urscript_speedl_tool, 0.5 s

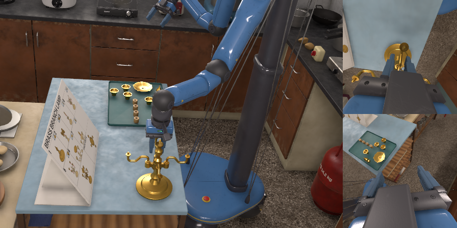R 15 862 2131, -50 67 -55, -74 0 67, 94. L 59 986 1203, -1 100 4, 100 0 9, 29. Base. Camera 1126, 7 56 82, 99 -12 0

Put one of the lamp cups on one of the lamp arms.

speedl(in_tool([0.000, 0.000, 0.000, 0.00, 0.00, 0.00]), a=5) # right
rq_move(0) # right
speedl(in_tool([0.049, 0.000, -0.081, 0.03, -0.02, 0.00]), a=5) # left
rq_move(175) # left
set_base([0.000, 0.000, 0.000])
